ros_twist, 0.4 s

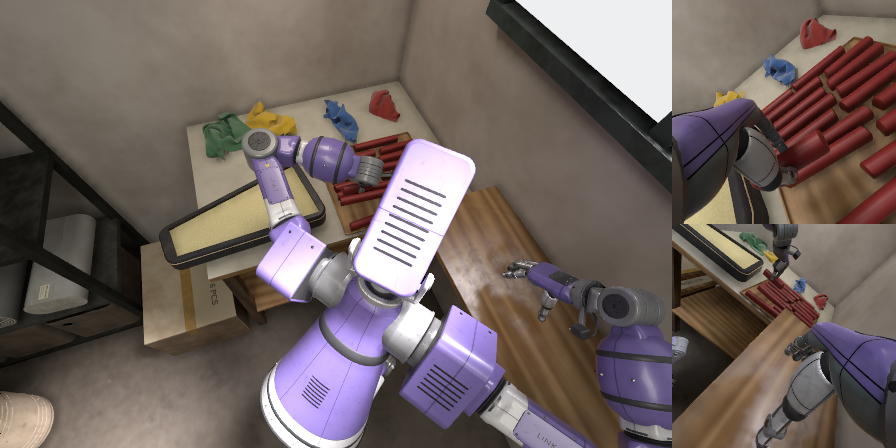R 331 -271 252, 0 0 -100, 47 88 0, 96, tips 15 -12 123, 21 106 124, 4 106 125, -13 107 122. L 445 271 123, -1 -1 -100, -64 -77 2, 10, tips 15 -30 124, 15 -65 125, 7 -45 63, -10 -42 56. Base. Camera -137 -63 1006, 41 30 -86, 60 -80 0

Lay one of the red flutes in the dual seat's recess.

right_twist: {linear: {x: 0.000, y: 0.000, z: 0.000}, angular: {x: 0.00, y: 0.00, z: 0.00}}
right_gripper: {position: 0.096}
right_thumb: {thumb_x: 0.000, thumb_y: 0.000, thumb_z: 0.000}
right_index: {index_x: 0.000, index_y: 0.000, index_z: 0.000}
right_middle: {middle_x: 0.000, middle_y: 0.000, middle_z: 0.000}
right_ring: {ring_x: 0.000, ring_y: 0.000, ring_z: 0.000}
left_twist: {linear: {x: 0.059, y: 0.171, z: 0.003}, angular: {x: -0.07, y: 0.10, z: -0.52}}
left_gripper: {position: 0.000}
left_thumb: {thumb_x: 0.000, thumb_y: 0.000, thumb_z: 0.000}
left_index: {index_x: 0.000, index_y: 0.000, index_z: 0.000}
left_middle: {middle_x: 0.000, middle_y: 0.000, middle_z: 0.000}
left_ring: {ring_x: 0.000, ring_y: 0.000, ring_z: 0.000}
cmd_vel: {linear: {x: 0.000, y: 0.000}, angular: {z: 0.000}}
